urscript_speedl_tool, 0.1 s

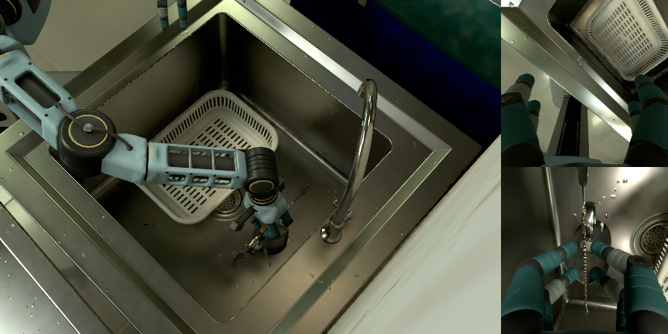R 64 1128 396, 12 99 -11, -71 16 68, 14, tips 19 -15 131, 19 15 131, -19 15 131, -19 -15 131. L -132 860 780, 0 100 0, 3 0 -100, 112, tips 19 66 131, 19 -66 131, -19 -66 131, -19 66 131. Camera 1263, 2 91 42, 100 -2 0

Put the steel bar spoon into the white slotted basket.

speedl(in_tool([0.018, -0.002, 0.012, 0.00, 0.00, 0.00]), a=5) # right
rq_move(223) # right
set_thumb([0.000, 0.000, 0.000]) # right
set_index([0.000, 0.000, 0.000]) # right
set_middle([0.000, 0.000, 0.000]) # right
set_ring([0.000, 0.000, 0.000]) # right
speedl(in_tool([0.000, 0.000, 0.000, 0.00, 0.00, 0.00]), a=5) # left
rq_move(0) # left
set_thumb([0.000, 0.000, 0.000]) # left
set_index([0.000, 0.000, 0.000]) # left
set_middle([0.000, 0.000, 0.000]) # left
set_ring([0.000, 0.000, 0.000]) # left
